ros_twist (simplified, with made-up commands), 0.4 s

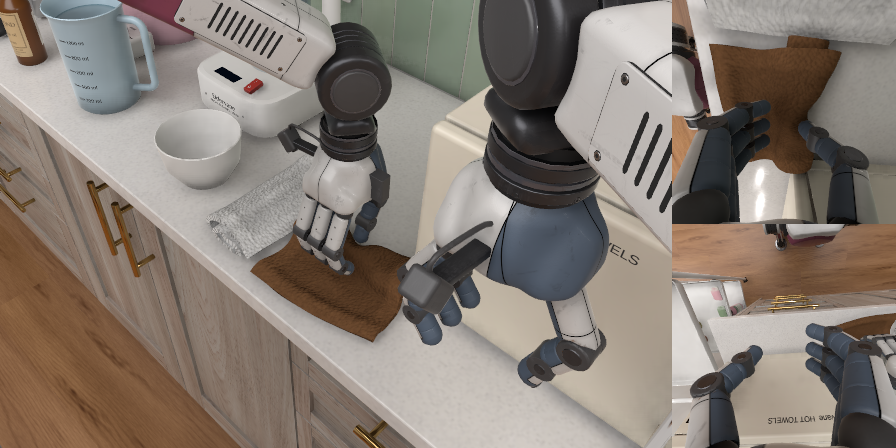R 511 -165 1096, 0 0 -100, 0 100 0, 50, tips 0 -35 144, 23 33 146, 0 33 146, -23 33 146. L 639 92 907, 0 -1 -100, 100 2 0, 32, tips 0 26 145, 23 -24 147, 0 -24 147, -23 -24 146. Camera 247 -270 1460, 51 50 -70, 70 -72 0

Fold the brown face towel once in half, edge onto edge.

right_twist: {linear: {x: 0.000, y: 0.000, z: 0.000}, angular: {x: 0.00, y: 0.00, z: 0.00}}
right_gripper: {position: 0.050}
right_thumb: {thumb_x: 0.000, thumb_y: 0.000, thumb_z: 0.000}
right_index: {index_x: 0.000, index_y: 0.000, index_z: 0.000}
right_middle: {middle_x: 0.000, middle_y: 0.000, middle_z: 0.000}
right_ring: {ring_x: 0.000, ring_y: 0.000, ring_z: 0.000}
left_twist: {linear: {x: -0.011, y: 0.000, z: 0.032}, angular: {x: 0.00, y: 0.00, z: 0.00}}
left_gripper: {position: 0.032}
left_thumb: {thumb_x: 0.000, thumb_y: 0.000, thumb_z: 0.000}
left_index: {index_x: 0.000, index_y: 0.000, index_z: 0.000}
left_middle: {middle_x: 0.000, middle_y: 0.000, middle_z: 0.000}
left_ring: {ring_x: 0.000, ring_y: 0.000, ring_z: 0.000}
